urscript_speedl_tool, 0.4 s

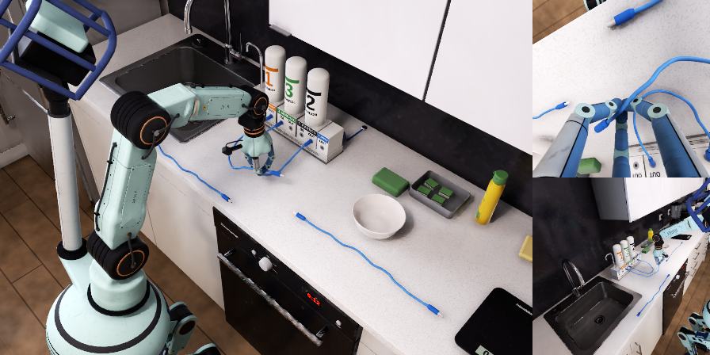R -21 1093 1124, 9 100 -3, 13 2 99, 0, tips 0 -6 145, 6 5 145, -6 4 145. Base. Camera 2080, 0 71 71, 100 0 0

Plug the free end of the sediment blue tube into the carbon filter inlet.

speedl(in_tool([-0.006, 0.048, -0.010, -0.04, -0.05, -0.63]), a=5)
rq_move(255)
set_thumb([0.000, 0.000, 0.000])
set_index([0.000, 0.000, 0.000])
set_middle([0.000, 0.000, 0.000])
set_base([0.000, 0.000, 0.000])
